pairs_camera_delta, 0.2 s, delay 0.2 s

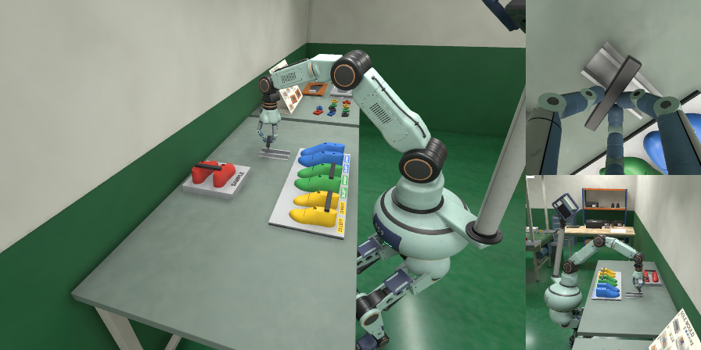R 32 -162 1226, 1 84 54, 100 3 -6, 12, tips 0 -19 146, 8 8 143, -8 8 143. Base. Camera 598, -1 -84 -54

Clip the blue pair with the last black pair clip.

position x=+66 y=-7 z=-31 rotation rx=-0.5 ry=-34.9 rz=-22.4 grip=-12 thumb thumb_x=+0 thumb_y=+10 thumb_z=-4 index index_x=-5 index_y=-6 index_z=-3 middle middle_x=+5 middle_y=-6 middle_z=-3 | base forward=+0 left=+0 turn_left=+0.0
